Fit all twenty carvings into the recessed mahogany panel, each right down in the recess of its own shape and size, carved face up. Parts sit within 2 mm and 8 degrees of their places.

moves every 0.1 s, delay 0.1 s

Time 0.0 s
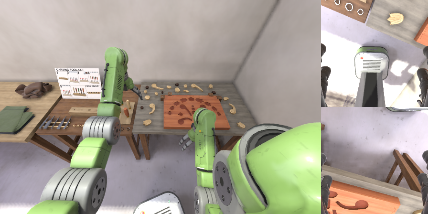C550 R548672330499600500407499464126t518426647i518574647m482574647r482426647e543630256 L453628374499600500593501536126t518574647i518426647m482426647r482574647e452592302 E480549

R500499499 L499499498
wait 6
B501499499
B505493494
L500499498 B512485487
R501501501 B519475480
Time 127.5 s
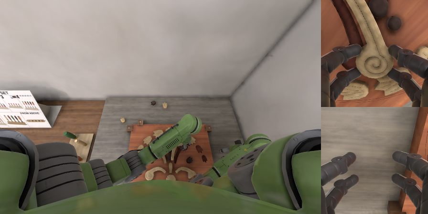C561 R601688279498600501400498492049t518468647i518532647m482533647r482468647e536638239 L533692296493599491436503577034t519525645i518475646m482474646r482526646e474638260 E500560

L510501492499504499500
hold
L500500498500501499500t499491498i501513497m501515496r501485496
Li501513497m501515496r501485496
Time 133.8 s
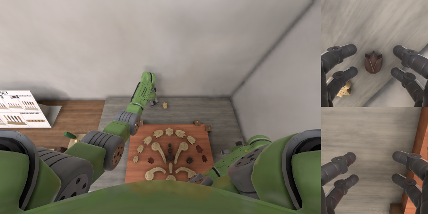C561 R602688278499600501400499492049t518468647i518532647m482533647r482468647e536638239 L481699375500600499441501581048t518532646i518468646m482467646r482533647e464624300 E500560

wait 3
L500504499i500501500m500501500r500498499
L500509499500501500500t500495499i500508499m500508499r500491498
L500511499500502500500t500499501i500502501m500502501r500498500
L501510500t500496500i500506499m500506499r500494499
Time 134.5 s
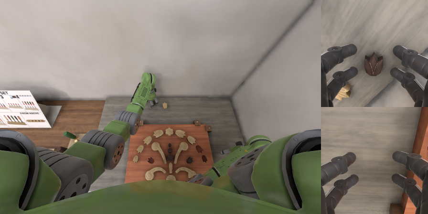C561 R602688278499600501400499492049t518468647i518532647m482533647r482468647e536638239 L481702375500600498441501581043t518530646i518471646m482471646r482529646e464623301 E500560

L501509499t500500501i500498501m500499501r500502501
L500507499m500499500
L499503499
hold
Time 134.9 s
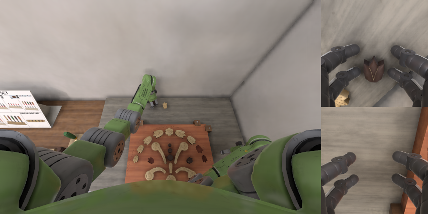C561 R602688278499600501400499492049t518468647i518532647m482533647r482468647e536638238 L481706375500600498442501582042t518529647i518471647m482471646r482529647e465623302 E500560

hold
hold
Rt500502499i500497499m500497499r500503499 Lt500494500i500506500m500505500r500494500
R500501499t500506498i500492498m500491498r500508498 L500499499t500488500i500512500m500511500r500489500
Rt500502500i500498500m500497500r500502500 Lm500512500r500488500
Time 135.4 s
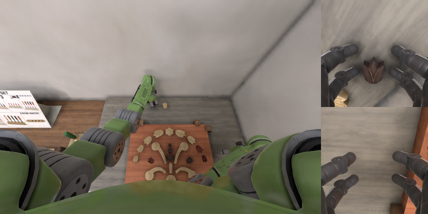C561 R602688278499600501400499492046t518469646i518531646m482532646r482469646e536638239 L481706375500600498442501582037t518526647i518473647m482472646r482527647e465623302 E500560

R500501500t500499501i500501501m500501501r500499501 Lt500495498i500507498m500507498r500493498
R497500502m500503501 Lt500492497i500513495m500514495r500486495
R493500506 L500498498t500488494i500519491m500522491r500478490
R483499516 L499493497t500487495i500519492m500524491r500476490
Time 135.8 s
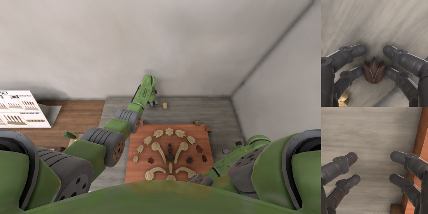C561 R601688279499600500400499493045t518469647i518530647m482530647r482470647e536638238 L481706375500600498442501582012t518515645i518487644m482478646r482521646e465623302 E500560

R472499528 L498486495501502500500t500492497i500512495m500524491
R462498538 L498478485501506500500t500497499i500505498m500523491
R456498544 L500474470500510500500t500498499i500503499m500522492r500478492
R454499546 L500474452500515500500t500499499i500502499m500520492r500480492
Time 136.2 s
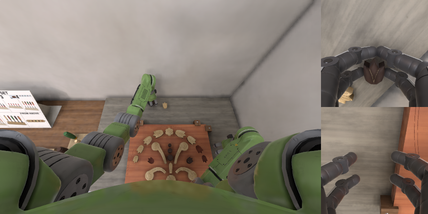C561 R589688291499600500400499492045t518469647i518530647m482530647r482470647e540639233 L481699371500600500447500585000t518509642i518496640m482479646r482521646e463629293 E500560

R454500547 L499478440499520500500i500501500m500519493r500481493
R454500548 L499487434499523500500t500499500i500501500m500518493r500482493
R452500550 L499494433499524500500t500499500i500501500
R452500550 L498499431498524501500
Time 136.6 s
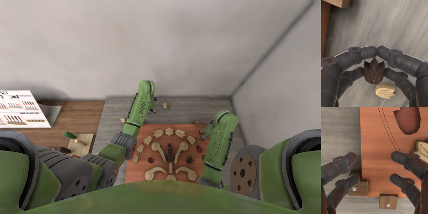C561 R569688312500600500400500492045t518469647i518530647m482530647r482470647e549641241 L482691347500600501473499596000t518509642i518496641m482479646r482521646e459638269 E500560

R451499549 L499500429498524501500i500500499r500482494
R451499548 L499501428499524502500t500500499m500518494
R451499547 L499501429501524503500i500499500m500517494r500483494
R451499546 L499502430501523504500i500500501
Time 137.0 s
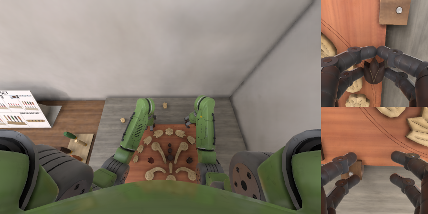C561 R549689331500600500400500492045t518469647i518530647m482530647r482470647e550642258 L482691318498600501507499600000t518510642i518495640m482479646r482521646e450640243 E500560

R451499547 L499503431501523505500t500498499i500503499m500520492r500480492
R452500549 L499502433500523506500t500496499i500506498m500523491r500477491
R454503550 L500502436500522506500i500506497
R455509548 L500502446500519505500t500496499
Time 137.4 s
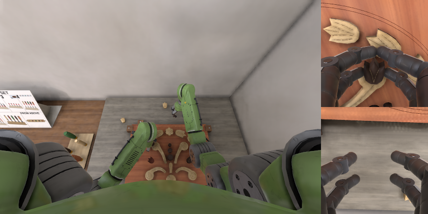C561 R529689352500600500400500492045t518469647i518530647m482530647r482470647e543637280 L482692290491599505539499592000t518509642i518496641m482479646r482521646e434636228 E500560

R456515545 L500502458500515503500t500497499i500503498m500522491r500478491
R463516537 L501502473499509502500t500499499i500502499m500520492r500480492
R472515528 L501501485499504501500i500501500m500519493r500481493
R484511517 Lt500500499i500501500m500518494
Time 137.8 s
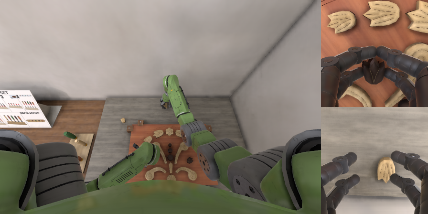C561 R512696368500600499400500492045t518469647i518530647m482530647r482470647e535627296 L483692275488599508555500583000t518509642i518496641m482479646r482521646e424634229 E500560

R493506509 L501500497499501500500t500499500r500482493
R498502503 Li500502499m500519493r500480493
Lt500497499i500504498m500521492r500478492
L501500499i500503498r500479492
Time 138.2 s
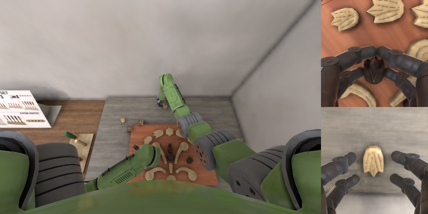C561 R508699372499600500400499492045t518469647i518530647m482530647r482470647e533625299 L483692274488599507556501583000t518509642i518496641m482479646r482521646e424634229 E500560

R501499500 Lt500498500i500502499m500520493r500480493
Lt500499500i500501499m500519493r500481493
Lt500499500i500501500m500518494r500482494
R501499499 L501500499t500500499i500499500m500517494r500483494
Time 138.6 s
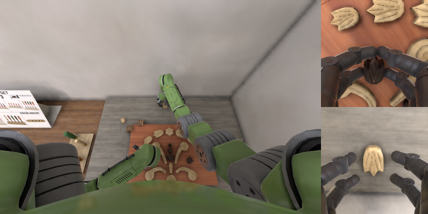C561 R509698372499600500400499492045t518469647i518530647m482530647r482470647e533625299 L483692274488599507556501583000t518509643i518496641m482479646r482521646e424634229 E500560

R502499499 Lt500501500m500516494r500484494
Li500499500
Lt500499500i500501500m500517494r500482494
L501499499t500498499i500503499m500519493r500481493
hold
R501501499 L501504499i500502499
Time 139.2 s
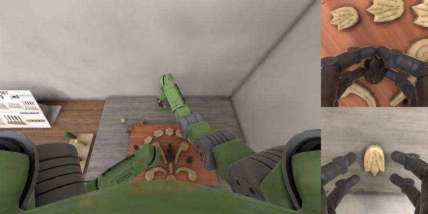C561 R509698372499600501400499492045t518469647i518530647m482530647r482470647e533626299 L483692274488599507556501583000t518509642i518495641m482479646r482521646e424634229 E500560

R501503499 L501511499501499500500t500499500
R500505499500501500500 L501512499i500501499m500518493r500482493
R500505499 L501507498501499500500t500499500i500501500m500518494
R501506499 L502502497t500500499r500482494
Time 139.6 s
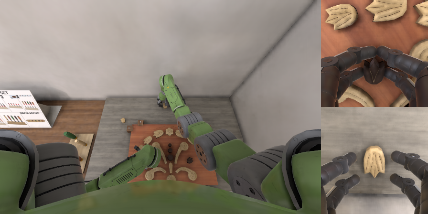C561 R509700372499600500400499493045t518469647i518530647m482530647r482470647e533625300 L483696274487599508555500584000t518509643i518495641m482479646r482521646e424635229 E500560

R501507499 L503500497t500500499i500501500
R501506499 L502501498499500498500t500501500i500500499m500517494r500483494
R501505500500500500500 L500503500496500495500t500499500i500501499m500518493r500481493
R501504500 L499503501495500493500t500497499i500504498m500522492r500478492
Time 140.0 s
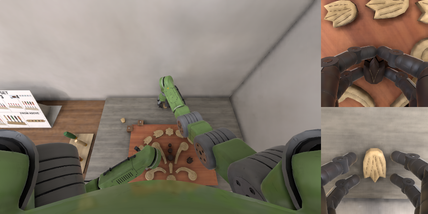C561 R509703372499600500400499493045t518469647i518530647m482530647r482470647e533625300 L484697274490599506555500584000t518510642i518495641m482479646r482521646e424634228 E500560

R501503500 L499503501495500492500t500496498i500505498m500523491r500477491
L498503501496500494500m500522491r500478491
L499502501498500496500t500498499i500503499m500521492r500479492
L499502500499500498500i500502499
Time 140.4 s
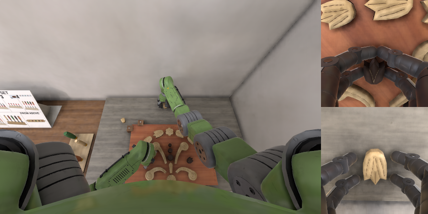C561 R509704373499600500400499493045t518469647i518530647m482530647r482470647e533624301 L483698274500600500555500584000t518509642i518496640m482479646r482521646e426634222 E500560

hold
hold
R500499499t500503500i500497500m500497500r500503500 L500501500m500520493r500480492
Rt500509500i500491500m500491500r500509500 Lt500503501i500496501m500514495r500486495
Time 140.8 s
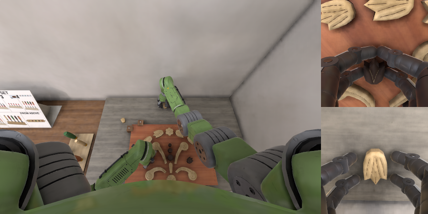C561 R509704373499600500400499493044t518469647i518530647m482530647r482470647e533624301 L483698274501600499555501584000t518509642i518496640m482479646r482521646e426634221 E500560

R500499498t500513500i500488500m500488500r500512500 Lt500512504i500485505m500503499r500498499
Rt500513500i500487500m500488500r500513500 L499500500t500517505i500478506m500495501r500506501
Rt500502499i500496499m500496499r500504499 Lt500515503i500480505m500493501r500507501
R501498499t500504497i500491496m500488495r500512495 L500498500m500493501r500507501
